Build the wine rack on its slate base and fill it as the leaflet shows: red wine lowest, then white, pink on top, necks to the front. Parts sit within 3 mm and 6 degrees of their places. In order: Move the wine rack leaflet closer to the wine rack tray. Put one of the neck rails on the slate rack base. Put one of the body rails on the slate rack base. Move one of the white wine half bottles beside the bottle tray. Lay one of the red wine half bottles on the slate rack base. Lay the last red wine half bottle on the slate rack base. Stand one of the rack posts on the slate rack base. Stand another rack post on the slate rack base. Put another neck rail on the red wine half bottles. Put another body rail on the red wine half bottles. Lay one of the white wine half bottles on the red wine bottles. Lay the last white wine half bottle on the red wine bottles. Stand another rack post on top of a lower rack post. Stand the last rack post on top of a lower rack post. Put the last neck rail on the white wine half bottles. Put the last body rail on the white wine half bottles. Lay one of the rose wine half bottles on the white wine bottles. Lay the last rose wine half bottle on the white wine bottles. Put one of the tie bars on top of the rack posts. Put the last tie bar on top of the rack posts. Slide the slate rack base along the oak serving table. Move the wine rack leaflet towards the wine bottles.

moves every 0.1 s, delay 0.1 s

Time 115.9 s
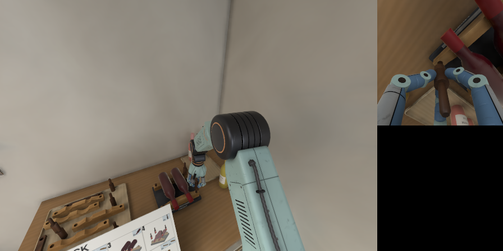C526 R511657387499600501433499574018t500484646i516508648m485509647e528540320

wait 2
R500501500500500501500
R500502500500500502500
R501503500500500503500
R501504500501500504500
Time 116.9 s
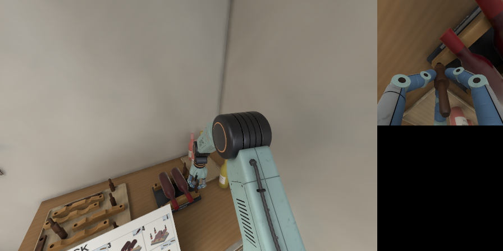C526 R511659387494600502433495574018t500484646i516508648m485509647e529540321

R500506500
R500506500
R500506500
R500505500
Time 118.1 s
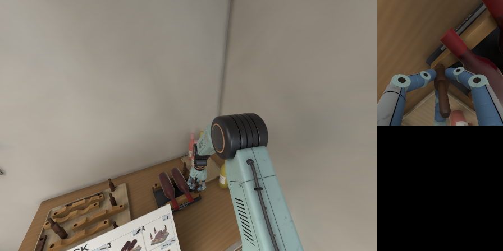C526 R511663387494600502433495574019t500484647i516508648m485509647e528542323

Rt500498500i501501500m499501500
Rt500496499i503502499m497502499
R500496500t500487500i511506499m489506500
R500489500i510506499
R500478500i507505499m493504500
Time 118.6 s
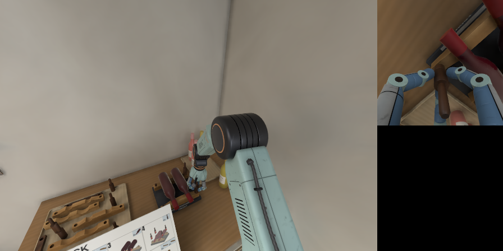C526 R511662386494600502433495574028t500479646i520511647m481511647e529541322

R499469500t500497500
R497457499i500500499
R493447497499500500500i499500500
R486447492499501500500
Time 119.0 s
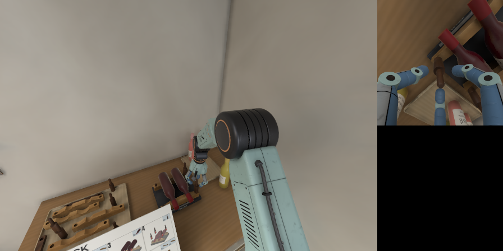C526 R511652387494600502433495574045t500470647i527515647m474515647e530536316

R477455488499503499500
R465471481499503499500
R453487476499502499500
R446501472499501499500
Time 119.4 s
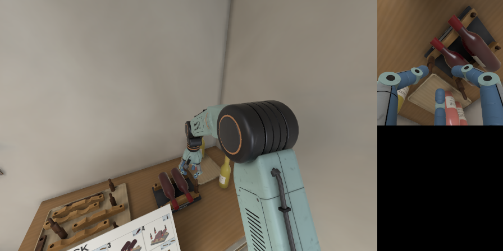C526 R503631383495600502435495576045t500470647i526515647m474515647e528529306

R445509472499501499500
R443513471
R443513470499501500500
R443513470499502500500
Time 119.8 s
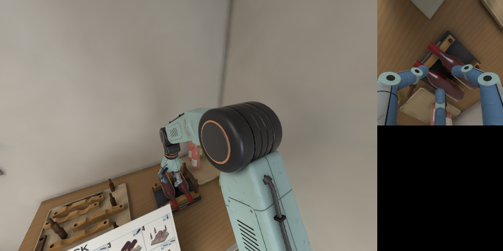C526 R477632369497600501437498577044t500470647i526515647m474515647e519530302

R443514471500502499500
R443514472500502500500
R443514471499502500500
R443513471499502500500
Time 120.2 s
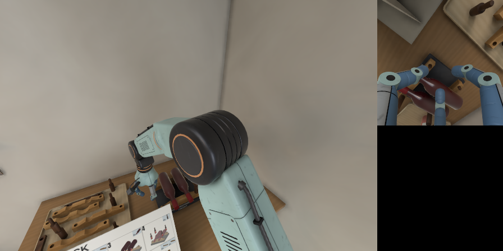C526 R453638356499600500439499579044t500470647i526515647m474515647e507534301

R445514472
R450515474500499500500
R458517478500498500500
R469519484500497501500
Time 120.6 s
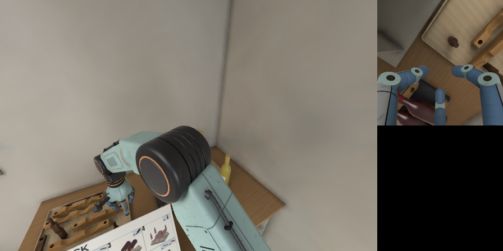C526 R429644344500600500440500580044t500470647i526515647m474515647e492542299

R481521490500497501500
R489518495
R496513498500499501500
R500507500
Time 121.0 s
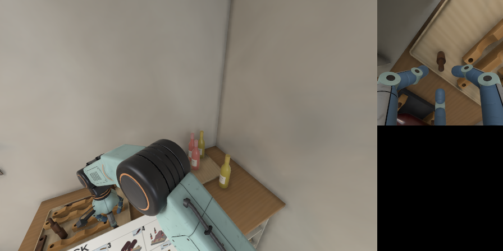C526 R419652339500600500437500578044t500470647i526515647m474515647e485548299

hold
hold
hold
R500504500
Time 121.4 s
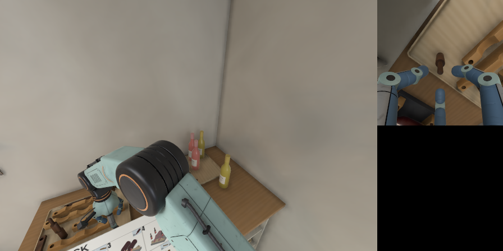C526 R419654339500600500437500578044t500470647i526515647m474515647e484549299

R500510499
R500519499
R499525500
R499528500500500499500
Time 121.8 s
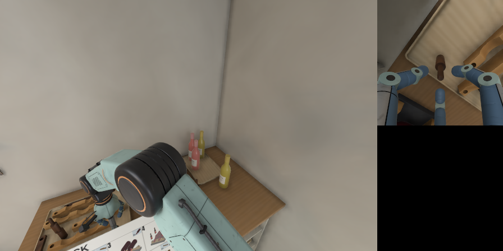C526 R419660338500600500437500578044t500470647i526515647m474515647e483551300

R499525500
R500522500
R500517500
R500511500
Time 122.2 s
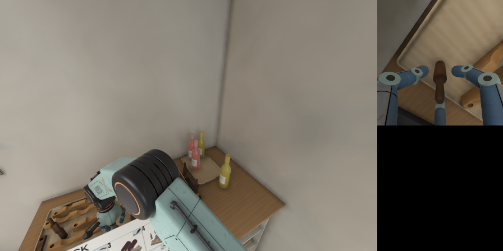C526 R419671338501600500437501578044t500470647i526515647m474515647e479556302

R500507500
hold
R500501500
hold
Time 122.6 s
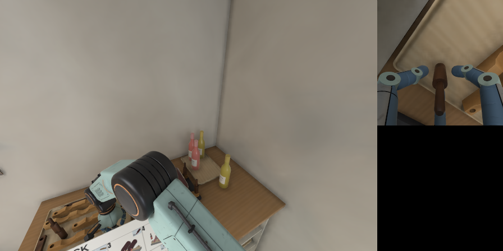C526 R419673338500600500437500578044t500470647i526515647m474515647e478558303

hold
Rt500515500i491494501m510494501
hold
Ri490494500m511494500
Ri493496499m507496499
Ri495497499m505497499
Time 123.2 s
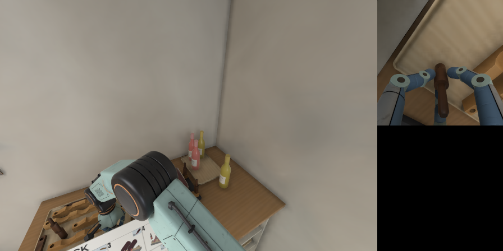C526 R419673338500600500437500578023t500483647i518510648m482510648e478558303

Rt500502499i492496498m508496497
Ri489494496m511494495
Rt500504498i486494495m513493494
Rt500505497i484494493m515492492
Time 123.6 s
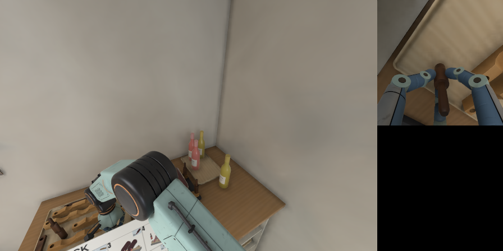C526 R419673338500600500437500578020t500483647i516508648m484509648e478558303

Rt500507496i482494491m517493491
Rt500508496i481495491m518494491
hold
R500499500
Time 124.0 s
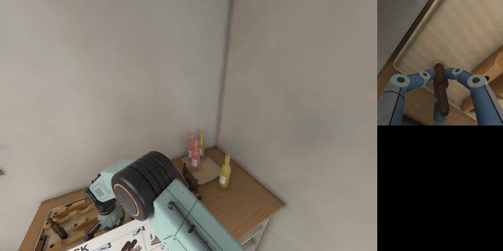C526 R419673338500600500437500578019t500483647i515507648m484507647e478558303

R500494500
R501488500
R502480502
R504474506
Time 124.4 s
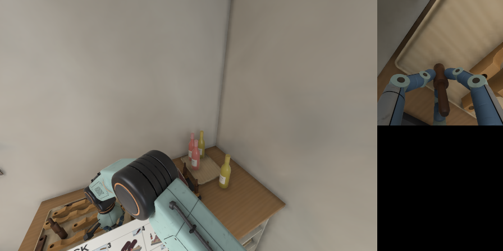C526 R419671338500600500437500578018t500483647i515508648m484508647e479557302

R509473518500498500500
R515476531500496500500
R522481543499493500500
R526485549499491500500
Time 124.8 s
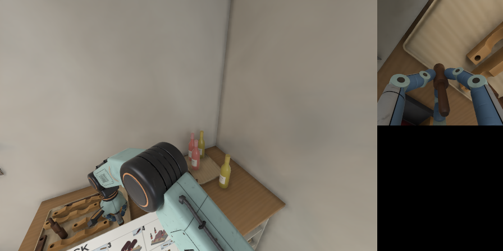C526 R422661344500600500435500576018t500483647i515508648m484508647e484552304

R527487551500490500500
R527488551500489500500
R527489550500489500500
R527489550500490500500
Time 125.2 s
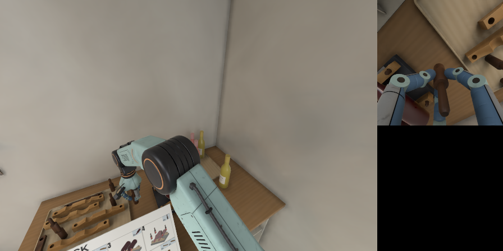C526 R434653368500600499424500565018t500483646i515508648m484508647e491554314

R527489549500491500500
R525492544500492500500
R520498537
R516505529
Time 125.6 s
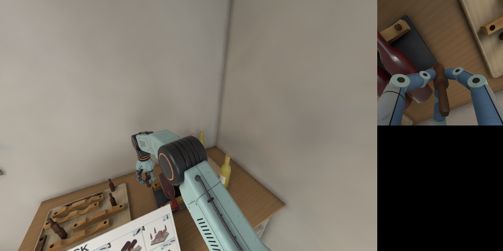C526 R446649388499600498416501554018t500483646i515508648m484508647e496560324

R510513519
R504518510501501500500
R501516504
R500510500
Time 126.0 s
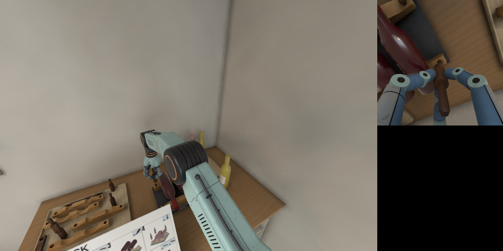C526 R450652397499600498415501553018t500483646i515508648m484508647e497567329

R500504499
hold
hold
hold
R500502500501500502500
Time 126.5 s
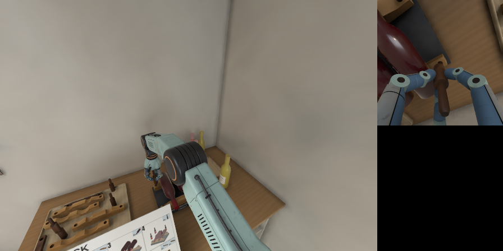C526 R451656398499600499416500554018t500483646i515508648m484508647e497568330

R500503500501500504500
R501503499501500504500
R501504499501500504500
R500505500501500503500
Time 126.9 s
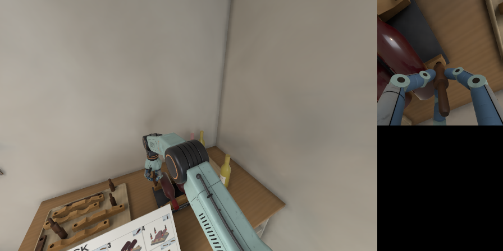C526 R450657397495600500416496554018t500483646i515508648m484508647e499566329

R500505501
R500505500
R500505500
R500506500
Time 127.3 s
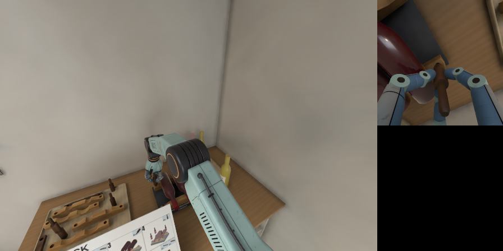C526 R450659397493600501416493554018t500483646i515508648m484508647e499565329

R500506500
R500506500
R500505500
R500503500
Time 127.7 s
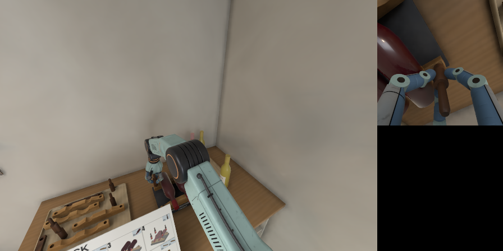C526 R450662398493600501416493553018t500483646i515508648m484508647e499566330

Rt500502500i498500498m503500499
Rt500503500i496500497m505500498
Rt500504500i494500496m508500497
Rt500506500i491499495m511499496
Rt500504499i494499497m508499497
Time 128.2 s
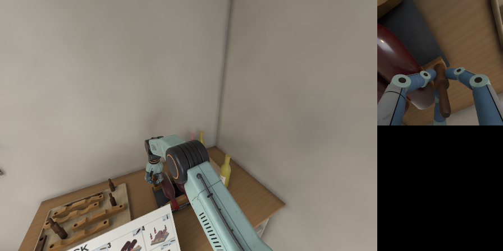C526 R450663398493600501416493554020t500484647i516509647m484509647e499566330

Rt500500499i499499500m501499500
R499501500t500497499i502500501m498500500
Rt500495499i503501500m496501500
R500499500t500493500i506503500m494503500
R500492500t500487499i509506499m489507499
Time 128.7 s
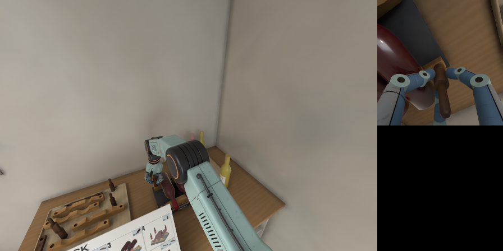C526 R450663397493600501416493554024t500481647i518510647m482509648e499567330

R500484500t500490500m492505499
R499475500m496503499
R498466500t500499500i502501500
R497455500500499500500
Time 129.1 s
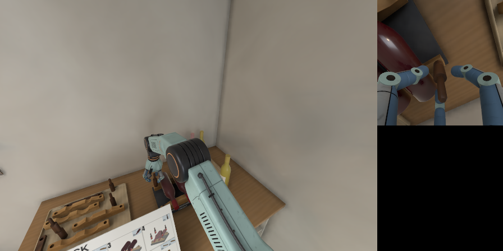C526 R450656398493600501416493553044t500470647i526515646m473515647e500564328

R495449498500498500500
R492451496500497500500
R486459494500496500500
R477475490500495499500
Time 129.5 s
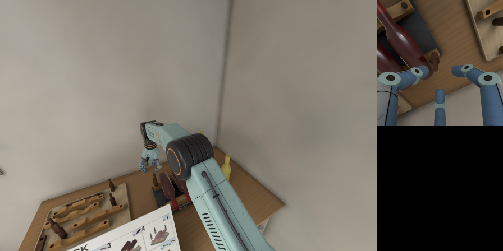C526 R448636397492600501414493551045t500470647i526515646m474515647e500558325

R468490486501493500500
R458506482502490501500
R452517479503488501500
R449521477503487501500
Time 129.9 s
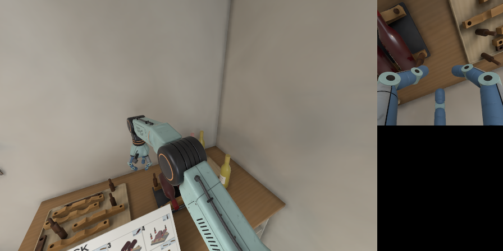C526 R435630391492600502409492541045t500470647i526515646m474515647e494560322

R446521476504487501500
R447521477504488501500
R451521478503488502500
R458522481503490502500
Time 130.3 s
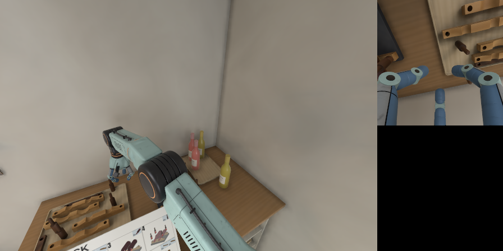C526 R412639381491599506403490523045t500470647i526515646m474515647e482571319

R466523486502492501500
R478524491501495501500
R488523495501498501500
R495516498
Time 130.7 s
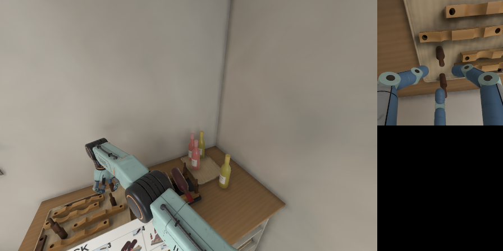C526 R398649374489599507401488511045t500470647i526515646m474515647e473586316

R499510500
hold
hold
hold
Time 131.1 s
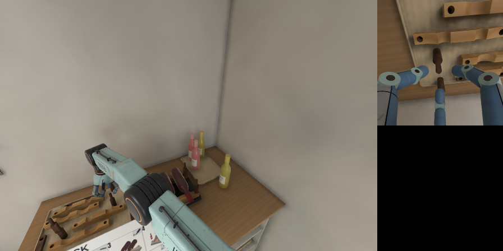C526 R396654374488599508401487510045t500470647i526515646m474515647e472587316

R500505500
R500511500500499500500
R501519500
R501525500
